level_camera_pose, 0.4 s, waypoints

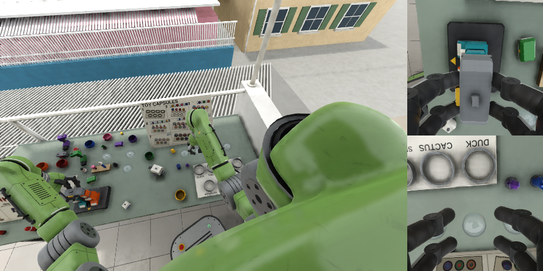R -24 708 403, 0 100 0, -99 0 -13, 41, tips 18 -29 147, 18 28 146, -18 29 147, -18 -29 147. L -587 687 172, 1 100 0, -19 0 98, 25, tips 19 21 146, 18 -20 146, -18 -21 146, -18 20 146. Base. Camera 847, 0 82 58, 100 0 0
R494677351500600500401500487041t500500500i500500500m500500500r500500500 L353672293501600500481500598025t500500500i500500500m500500500r500500500 B500500500

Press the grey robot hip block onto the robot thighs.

R494677351500600500401500487042r500501500 L353675293502600500480500598010t500474488i500538479m500539479r500461479
